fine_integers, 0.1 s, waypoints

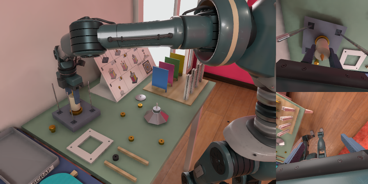R 357 -215 383, 0 0 -100, 0 -100 0, 110. L 309 656 88, 0 0 -100, -74 -68 0, 39. Base. Camera -458 493 614, 82 -12 -55, -15 -99 0
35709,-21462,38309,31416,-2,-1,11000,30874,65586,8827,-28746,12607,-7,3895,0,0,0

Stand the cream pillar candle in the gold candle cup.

35728,-21465,38251,31417,-1,0,11000,30957,65576,8559,-28745,12609,-4,3235,-2,5,-2
